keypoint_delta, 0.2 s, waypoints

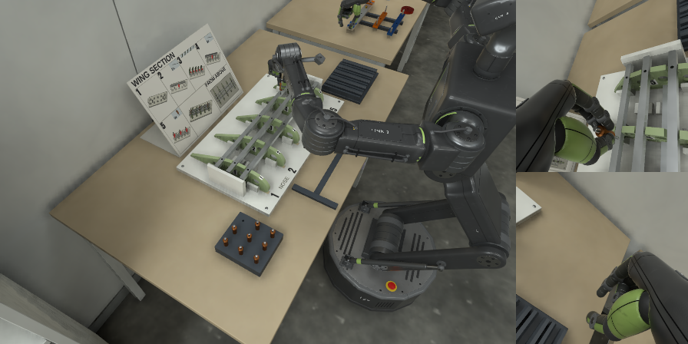R 365 701 1326, 0 100 -1, -90 0 44, 11, tips 15 28 125, 15 65 126, 7 43 74, -10 40 66, -22 39 60. L 89 736 977, -4 100 6, 6 6 -100, 3, tips 16 -37 123, 23 -53 124, 6 -57 125, -10 -43 56, -22 -42 51. Base. Camera 884, 0 78 62, 100 0 0

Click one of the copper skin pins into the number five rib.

R500500500496500502504500498t500500500i500500500m499501500r500500500l501500500 L514500552500501504501501495t500490497i499503499m500507497r500501501l500500500 B500500500
